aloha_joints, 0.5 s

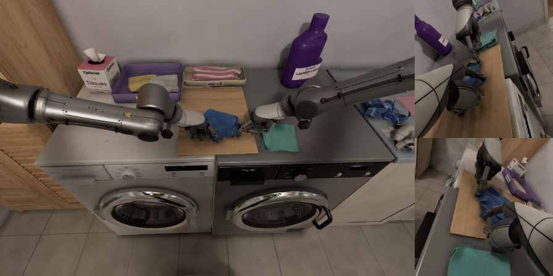R joints 94 62 -119 112 102 -12 -14, 607 -182 17, 1 1 -100, 37 93 1, 0, tips 27 85 102, 31 117 131, 6 43 71, -11 41 63. L joints 75 51 -93 116 56 -34 30, 579 35 16, 1 -1 -100, -41 91 -1, 0, tips 27 -85 102, 32 -119 131, 6 -44 70, -11 -40 63. Torso joints 705. Base. Head 0 49. Camera 134 0 551, 66 0 -75, 0 -100 0
[1.301, 0.893, -1.616, 2.032, 0.981, -0.591, 0.523, 0.00, 0.027, -0.085, 0.102, 0.032, -0.119, 0.131, 0.006, -0.044, 0.070, -0.011, -0.040, 0.063, 1.646, 1.074, -2.070, 1.959, 1.773, -0.213, -0.243, 0.00, 0.027, 0.085, 0.102, 0.031, 0.117, 0.131, 0.006, 0.043, 0.071, -0.011, 0.041, 0.063, 0.705, 0.000, 0.000, 0.000, 0.000, 0.851]

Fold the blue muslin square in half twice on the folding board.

[1.298, 0.868, -1.608, 2.033, 0.960, -0.615, 0.551, 0.00, 0.027, -0.085, 0.102, 0.031, -0.118, 0.132, 0.006, -0.043, 0.069, -0.011, -0.041, 0.063, 1.656, 1.071, -2.089, 1.966, 1.753, -0.205, -0.222, 0.00, 0.028, 0.085, 0.103, 0.031, 0.116, 0.132, 0.006, 0.042, 0.070, -0.011, 0.041, 0.063, 0.705, 0.000, 0.000, 0.000, 0.001, 0.852]
